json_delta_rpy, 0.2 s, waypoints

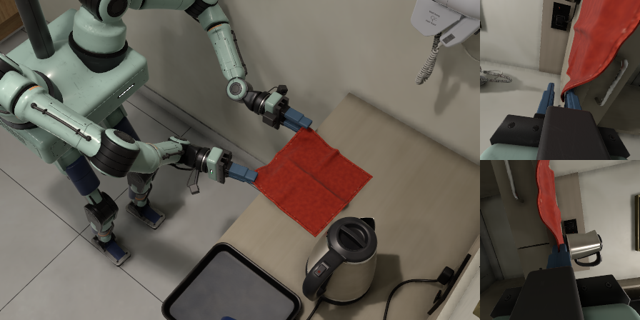R 485 138 741, 97 26 0, -1 0 100, 2. L 512 343 772, 100 5 1, 1 0 -100, 24. Camera 932 -487 2010, -33 43 -84, 78 62 0

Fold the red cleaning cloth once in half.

{"right": {"position": {"x": 0.0, "y": 0.1, "z": -0.1}, "grip": 0.00}, "left": {"position": {"x": -1.4, "y": 5.2, "z": -21.0}, "rotation": {"roll": -0.1, "pitch": 0.0, "yaw": 0.0}}}
